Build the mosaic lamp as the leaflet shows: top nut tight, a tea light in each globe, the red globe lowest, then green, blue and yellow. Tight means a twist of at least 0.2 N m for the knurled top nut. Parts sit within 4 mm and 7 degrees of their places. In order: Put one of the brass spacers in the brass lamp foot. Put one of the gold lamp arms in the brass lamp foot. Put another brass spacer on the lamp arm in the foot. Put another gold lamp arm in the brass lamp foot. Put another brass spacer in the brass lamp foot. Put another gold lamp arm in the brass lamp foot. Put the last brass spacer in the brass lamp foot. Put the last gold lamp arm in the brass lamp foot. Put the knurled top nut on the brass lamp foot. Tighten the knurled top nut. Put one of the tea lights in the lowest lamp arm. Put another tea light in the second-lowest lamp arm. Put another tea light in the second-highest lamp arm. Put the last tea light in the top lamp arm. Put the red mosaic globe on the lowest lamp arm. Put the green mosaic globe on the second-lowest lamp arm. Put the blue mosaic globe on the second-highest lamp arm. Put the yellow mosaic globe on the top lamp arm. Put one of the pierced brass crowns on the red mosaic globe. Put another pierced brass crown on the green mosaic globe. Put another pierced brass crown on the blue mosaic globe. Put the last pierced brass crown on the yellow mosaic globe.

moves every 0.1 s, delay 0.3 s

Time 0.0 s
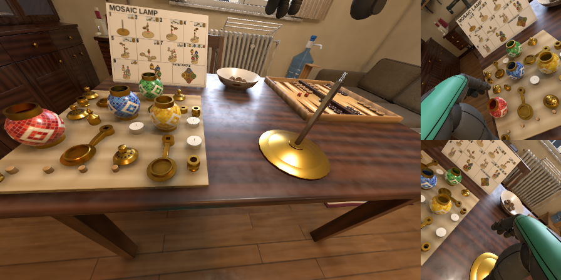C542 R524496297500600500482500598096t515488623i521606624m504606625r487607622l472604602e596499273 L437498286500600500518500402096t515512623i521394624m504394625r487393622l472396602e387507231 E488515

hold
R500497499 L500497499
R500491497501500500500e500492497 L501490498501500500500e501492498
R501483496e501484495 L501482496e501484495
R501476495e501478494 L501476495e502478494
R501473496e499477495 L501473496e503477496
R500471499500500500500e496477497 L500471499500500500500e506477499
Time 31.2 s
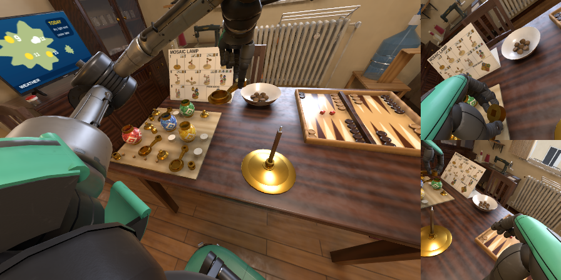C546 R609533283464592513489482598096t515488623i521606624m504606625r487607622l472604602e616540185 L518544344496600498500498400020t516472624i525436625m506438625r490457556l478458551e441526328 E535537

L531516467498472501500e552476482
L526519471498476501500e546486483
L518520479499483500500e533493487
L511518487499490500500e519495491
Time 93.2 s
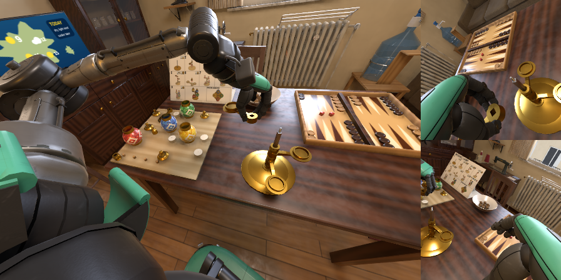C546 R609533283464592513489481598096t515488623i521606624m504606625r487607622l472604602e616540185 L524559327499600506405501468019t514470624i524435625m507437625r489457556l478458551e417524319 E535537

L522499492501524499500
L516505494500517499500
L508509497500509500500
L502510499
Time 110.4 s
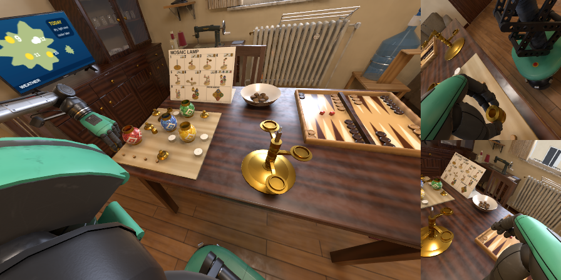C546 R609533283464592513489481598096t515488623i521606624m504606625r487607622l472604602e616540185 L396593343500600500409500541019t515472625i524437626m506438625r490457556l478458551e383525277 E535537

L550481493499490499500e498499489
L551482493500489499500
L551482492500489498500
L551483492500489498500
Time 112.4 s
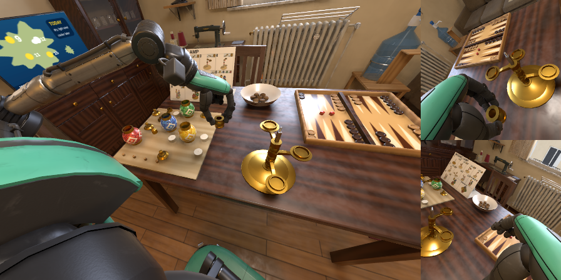C546 R609533283464592513489481598096t515488623i521606624m504606625r487607622l472604602e616540185 L503559326502600499407502465019t515472625i524437626m506439625r490457556l478458551e399533305 E535537

L551493491500489500500e568507525
L544498492501490500500
L534503494501493500500
L522507497501496499500
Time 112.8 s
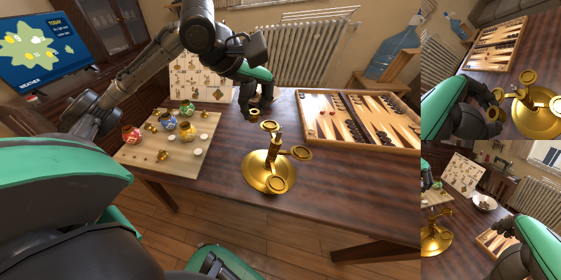C546 R609533283464592513489481598096t515488623i521606624m504606625r487607622l472604602e616540185 L525554323504600499414503450019t515472625i524437626m506439625r490457556l478458551e427545324 E535537

L509511499500498500500
L501511500
L499509500
L499506500
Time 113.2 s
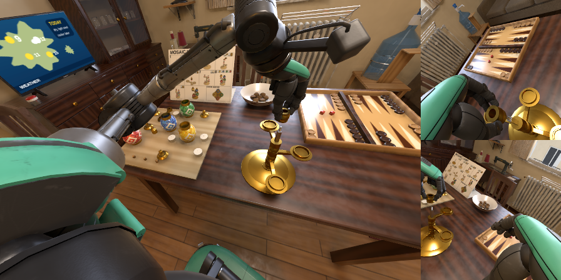C546 R609533283464592513489481598096t515488623i521606624m504606625r487607622l472604602e616540185 L540555320504600500420504441019t515472625i524437626m506439625r490457556l478458551e445546328 E535537

hold
L500500500
hold
Lt501486496i499509497m500504498
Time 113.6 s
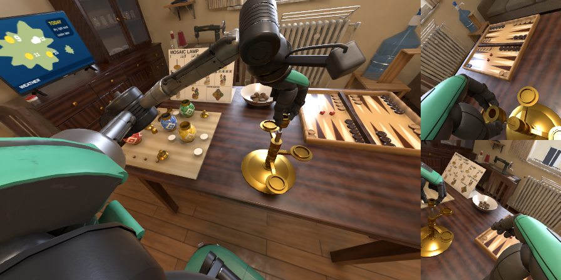C546 R609533283464592513489481598096t515488623i521606624m504606625r487607622l472604602e616540185 L541559320504600500420503440019t515472625i524437626m506439625r490457556l478458551e445548328 E535537

L500501500
L500503500
L500506500
L500509500
L499511499
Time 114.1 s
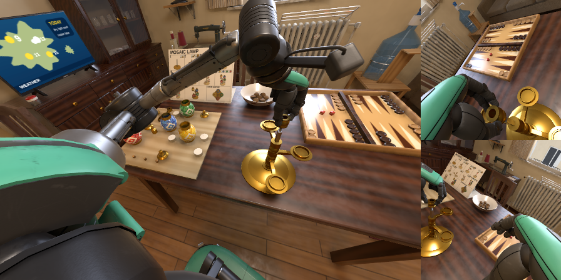C546 R609533283464592513489481598096t515488623i521606624m504606625r487607622l472604602e616540185 L541559320504600500420503440019t514472624i524437626m506438625r490457556l478458551e445548328 E535537

L499511499
L500511500
L500513500
L500516499
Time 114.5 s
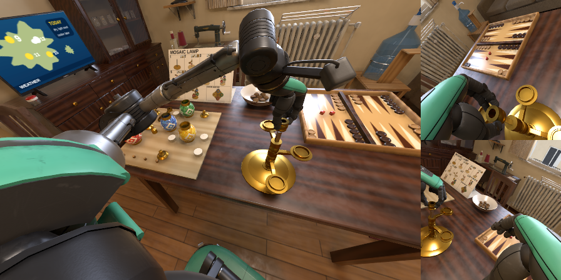C546 R609533283464592513489481598096t515488623i521606624m504606625r487607622l472604602e616540185 L541563320504600500420503440019t514472624i524437626m506438625r490457556l478458551e443550327 E535537

L500518500
L500517500
L499514500
L500508500
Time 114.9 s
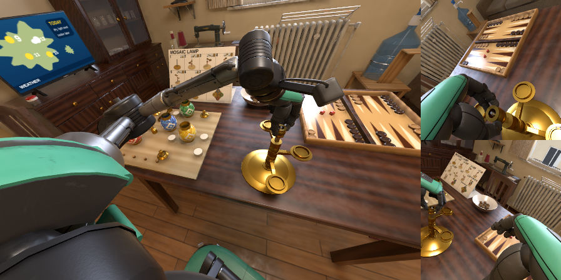C546 R609533283464592513489481598096t515488623i521606624m504606625r487607622l472604602e616540185 L541569320504600500420503440019t514472624i524437626m506438625r490457556l478458551e442552327 E535537

L500503500
hold
hold
hold
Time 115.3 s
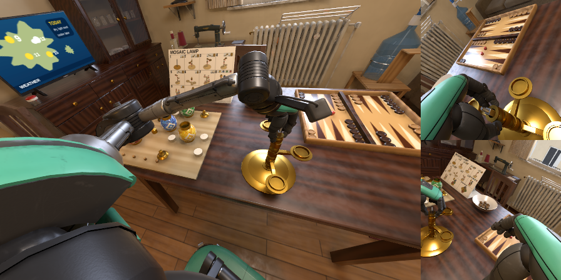C546 R609533283464592513489481598096t515488623i521606624m504606625r487607622l472604602e616540185 L541574320504600500420503440019t514472624i524437626m506438625r490457556l478458551e440554326 E535537

Lt501493499i499505499m500502500
Lt499500500i500501500m500500501
Lt500501500i500499500m500499500
Lt500501500i500498500m500498500
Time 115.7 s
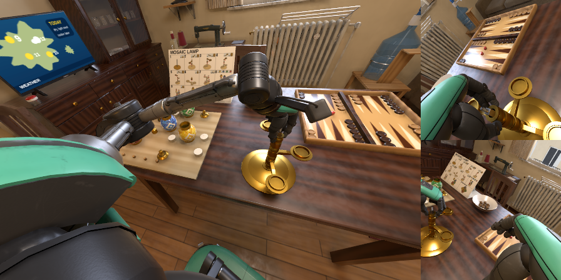C546 R609533283464592513489481598096t515488623i521606624m504606625r487607622l472604602e616540185 L541575320504600500420503440019t514472624i524437626m506438625r490457556l478458551e440555326 E535537

Lt501502500i500498500
Lt501503500i500497500m500497500
Lt501508500i500492500m500491500r500502504l500501503
Lt501506500i500492500m500491500r500501504
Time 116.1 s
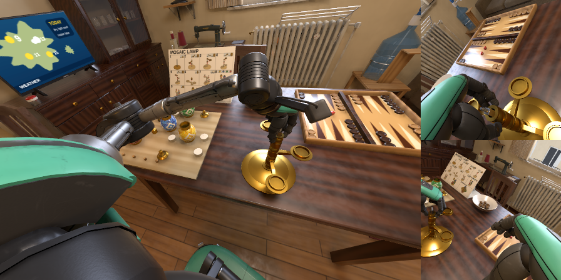C546 R609533283464592513489481598096t515488623i521606624m504606625r487607622l472604602e616540185 L541575320504600500420503440023t513474625i524435626m506436626r490457556l478458551e440555326 E535537

Lr500502507l501502506
Ll500501503
Lr500501505
Lr500500502l500500502
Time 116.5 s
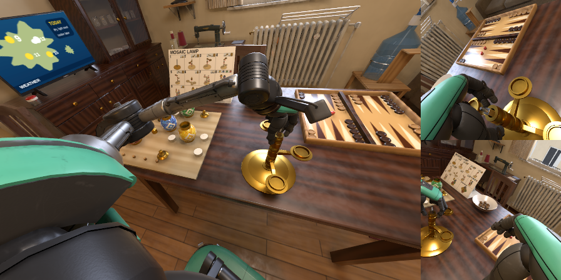C546 R609533283464592513489481598096t515488623i521606624m504606625r487607622l472604602e616540185 L541575320504600500420503440039t515481625i524427626m506427626r490458559l478459553e440555326 E535537

L500496500i499500500r500500502
L499491500
L497486502500499500500l501500502
L492484507500497500500t500499500
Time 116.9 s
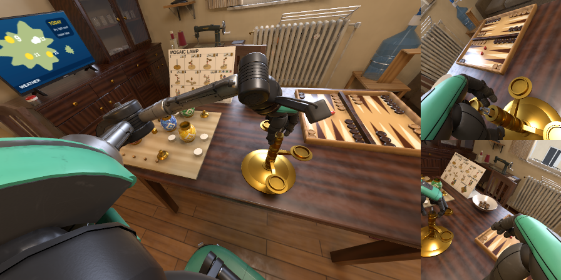C546 R609533283464592513489481598096t515488623i521606624m504606625r487607622l472604602e616540185 L541575320504600500420503440040t515481625i524426626m506426626r490460565l478461557e440555326 E535537

L484486516500495500500e485489500
L474490526500491500500e474488496
L466494533500489500500e466489492
L462498536500487500500
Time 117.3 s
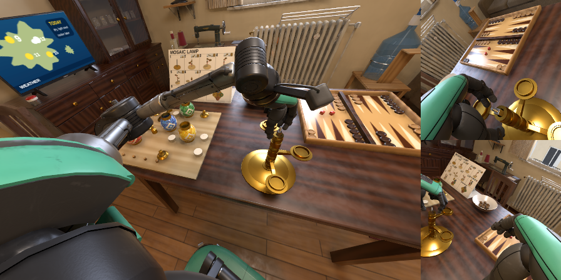C546 R609533283464592513489481598096t515488623i521606624m504606625r487607622l472604602e616540185 L538569322504600500422503438040t515481625i523426626m506426626r490460566l479461559e440553326 E535537

L460502537500487501500
L460503538500487501500
L461505537500487501500
L462506537500486501500
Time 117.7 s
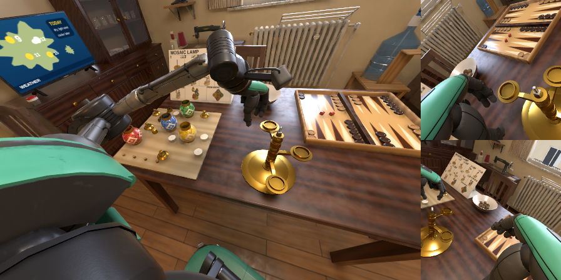C546 R609533283464592513489481598096t515488623i521606624m504606625r487607622l472604602e616540185 L524568337504600501433503426040t515481625i523426626m506426626r490460566l479461559e427548323 E535537

L462505537500486500500
L462506537500487500500
L461507536500487501500
L462508536500486501500
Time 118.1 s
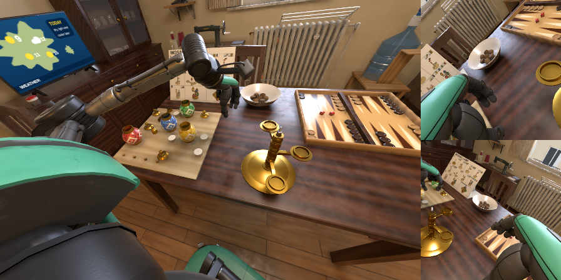C546 R609533283464592513489481598096t515488623i521606624m504606625r487607622l472604602e616540185 L508570353503600501449502414040t515481625i523426626m506426626r490460566l479461559e413544317 E535537

L462510537500486500500
L461511537500487500500
L461511537500487501500
L461511536501487501500
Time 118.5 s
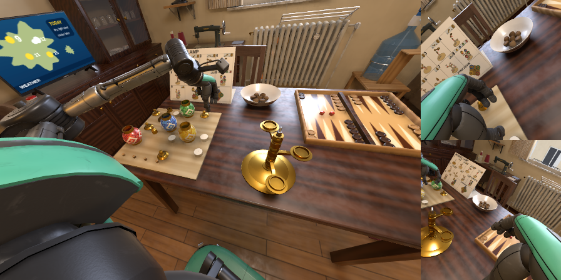C546 R609533283464592513489481598096t515488623i521606624m504606625r487607622l472604602e616540185 L492573368502600501467502406040t515481625i523426626m506426626r490460566l479461559e405540312 E535537

L462512536501487501500
L462513537500487500500
L462514537500487500500
L462513537500487501500
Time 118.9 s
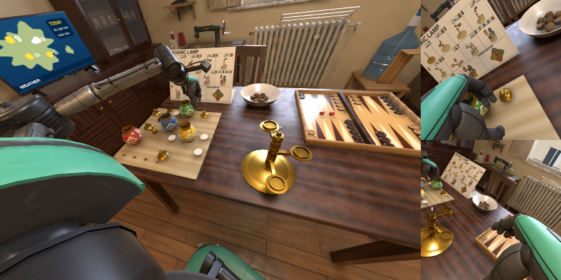C546 R609533283464592513489481598096t515488623i521606624m504606625r487607622l472604602e616540185 L475578384502600501485501401039t515481625i523426626m506426626r490460566l479461559e402538309 E535537

L463513536500487501500
L463515536500487500500e509506507
L463516536501487500500
L463516536501487501500
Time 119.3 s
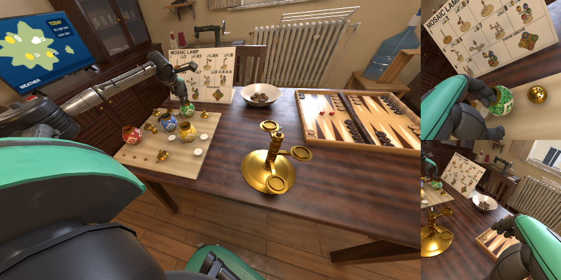C546 R609533283464592513489481598096t515488623i521606624m504606625r487607622l472604602e616540185 L459584400501600500504500400039t515481625i523426626m506426626r490460566l479461559e403540310 E535537

L465519535500487501500
L466520535500488501500
L468521533501488501500
L470523530501489500500
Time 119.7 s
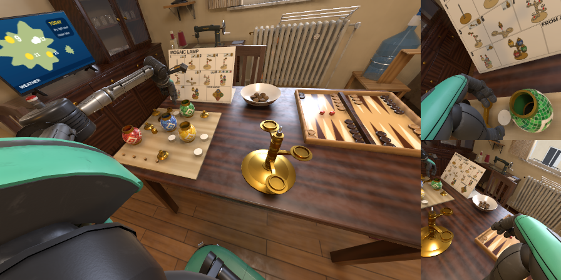C546 R609533283464592513489481598096t515488623i521606624m504606625r487607622l472604602e616540185 L443591415501600500523500403039t515481625i523426626m506426626r490460566l479461559e409544314 E535537

L477522523501492500500
L486519515501495501500
L494513508
L499506503
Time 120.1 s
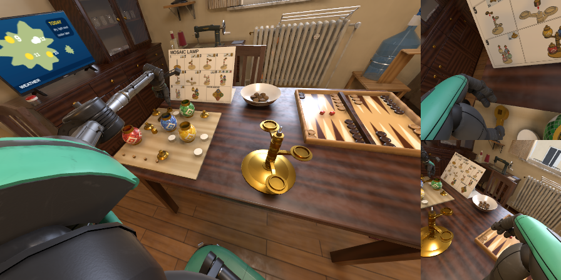C546 R609533283464592513489481598096t515488623i521606624m504606625r487607622l472604602e616540185 L429600429501600499539499408039t515480625i523426626m506426626r490460566l479461560e422549321 E535537

hold
hold
hold
hold
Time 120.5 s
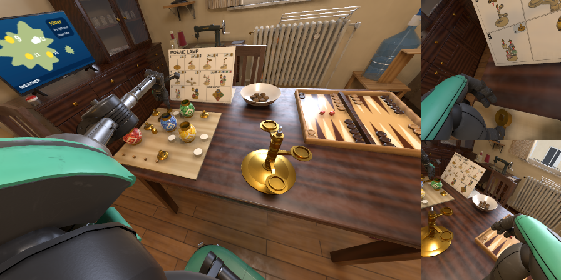C546 R609533283464592513489481598096t515488623i521606624m504606625r487607622l472604602e616540185 L426605431500600500542500409039t515480625i523426626m506426626r490460566l479461560e431550324 E535537

hold
L501499500
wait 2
L501500500
hold
L500504500
L498512499500499500500
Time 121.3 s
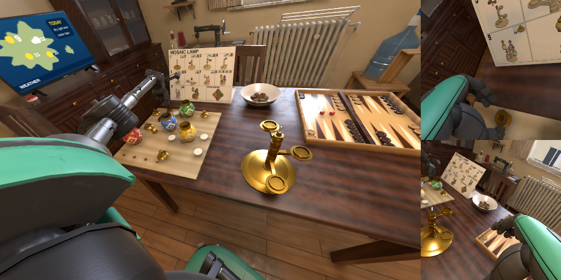C546 R609533283464592513489481598096t515488623i521606624m504606625r487607622l472604602e616540185 L427605432500600500541500409039t515480625i523426626m506426626r490460566l479461560e431550324 E535537

L498518498
L499519499
L500513500
L500506500
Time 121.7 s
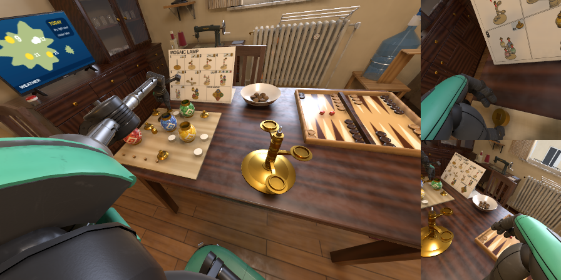C546 R609533283464592513489481598096t515488623i521606624m504606625r487607622l472604602e616540185 L427608431500600500542500409039t515480625i523426626m506426626r490460566l479461560e431551325 E535537

hold
hold
hold
hold
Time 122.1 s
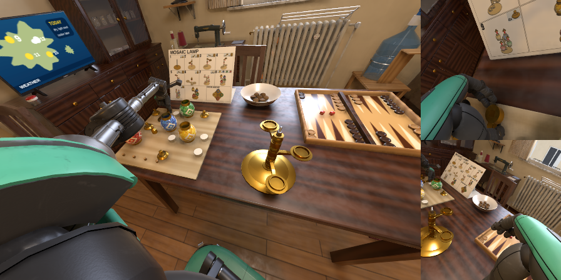C546 R609533283464592513489481598096t515488623i521606624m504606625r487607622l472604602e616540185 L426613431500600500542500409039t515480625i523426626m506426626r490460566l479461560e434552325 E535537

hold
L499499500
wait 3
Lt500495500i500507500m500506500
L499499499
Lt500495500i500507500m500506500
Lt500495500i500507500m500506500
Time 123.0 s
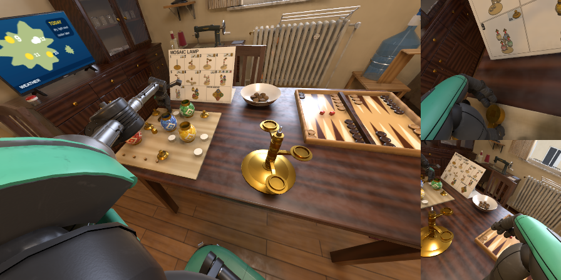C546 R609533283464592513489481598096t515488623i521606624m504606625r487607622l472604602e616540185 L426613431500600500542500409039t515480625i523426626m506426626r490460566l479461560e434552325 E535537

L500500500t500495500i500507500m500506500
Lt500500499i500502499m500506499
hold
Lt501485497i499509498m500505498r500500499l500500499
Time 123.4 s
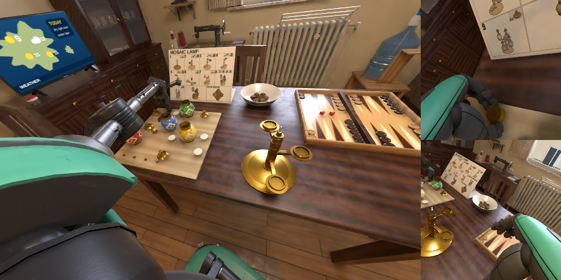C546 R609533283464592513489481598096t515488623i521606624m504606625r487607622l472604602e616540185 L426613431500600500542500409026t515475625i524434626m506434626r490460566l479461560e433552325 E535537

Lt502473492i498514496m500509496r500500497l500500497
Lt502473492i498514496
Lt502475492m499510495r500500497l501500497
L500499500r500500497
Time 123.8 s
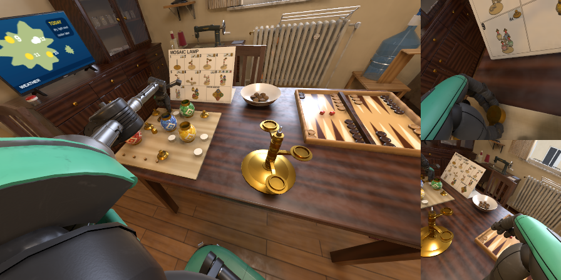C546 R609533283464592513489481598096t515488623i521606624m504606625r487607622l472604602e616540185 L426613431500600500542500409023t515475624i524437626m506438625r490460566l479461559e433552325 E535537

L499497500r500500497l501499498
L499493500r500500497l500500498
L500489500
L501483499t503475492m500509496r500499497l500500498
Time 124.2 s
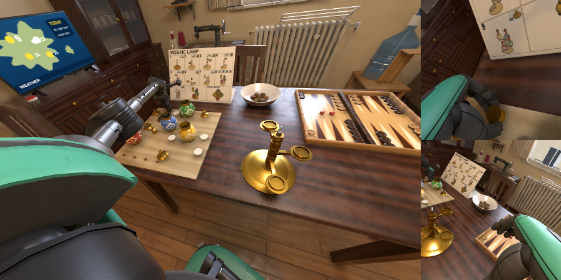C546 R609533283464592513489481598096t515488623i521606624m504606625r487607622l472604602e616540185 L426613431500600500542500409020t515473624i524437626m506438625r490460562l479460556e433552325 E535537

L500478499t504474491i498515495m500510495l500499498
L499478499t504471490i497516495m500512495
L500482499t504468488i497518494m499513494r499499499l500499499
L500490499t504466487i497519493m499514494l500499499
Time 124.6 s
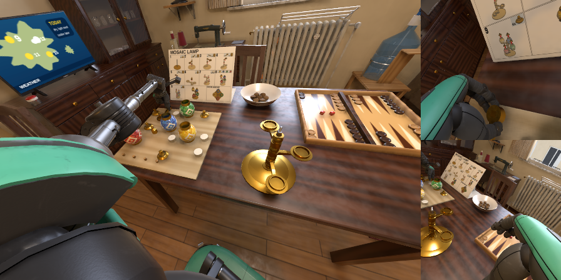C546 R609533283464592513489481598096t515488623i521606624m504606625r487607622l472604602e616540185 L426609431500600500542500409021t515473624i524437626m506438625r490460559l479460553e431551324 E535537

L500496500r500499499
L500499500r500499499
hold
hold
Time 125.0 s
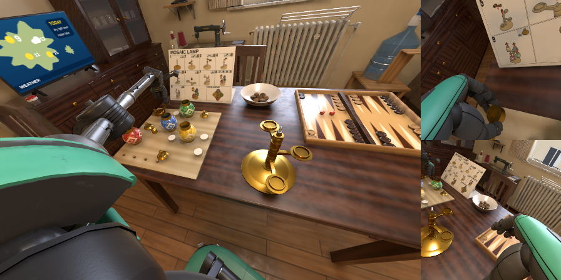C546 R609533283464592513489481598096t515488623i521606624m504606625r487607622l472604602e616540185 L426602431500600500542500409020t515473624i525437626m505439625r490459557l478459551e428549324 E535537

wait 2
L500500499t506467486r500499500
hold
L500499499
hold
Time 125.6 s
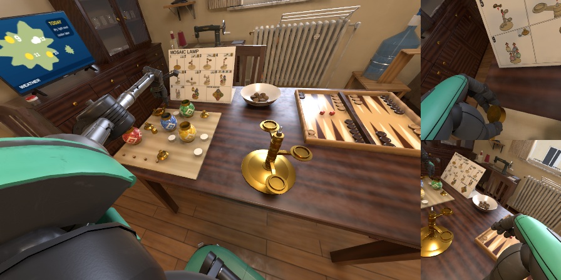C546 R609533283464592513489481598096t515488623i521606624m504606625r487607622l472604602e616540185 L426602431500600500542500409019t515473624i526438626m506439625r490458556l478458551e428549324 E535537

hold
L502490497500501500500
L506481494500502500500
L513473487500504500500t505467487i495519492e476491491
L522470479499507500500
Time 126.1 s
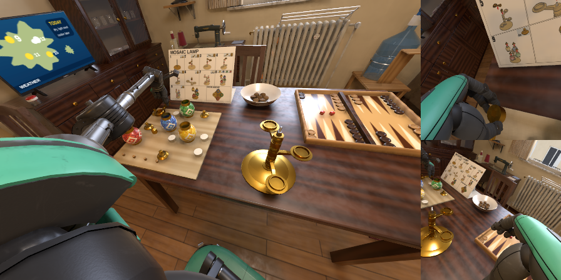C546 R609533283464592513489481598096t515488623i521606624m504606625r487607622l472604602e616540185 L426602431500600500542500409019t515473624i526438626m506439625r490457556l478458551e428549324 E535537

L528470472499510501500
L533472469499511500500
L535474466499512500500
L536476465499512500500
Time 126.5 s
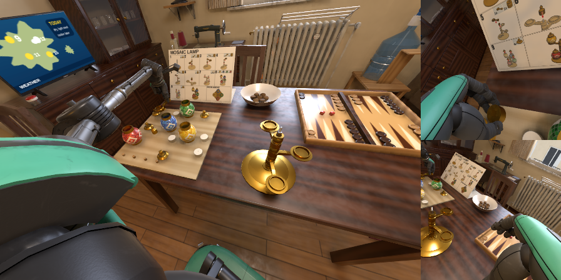C546 R609533283464592513489481598096t515488623i521606624m504606625r487607622l472604602e616540185 L432592426500600501537501407019t515473624i525437626m506439625r490457556l478458551e419547320 E535537

L537479465499512500500
L538480464499512500500
L538481464499513500500
L539482464499513500500
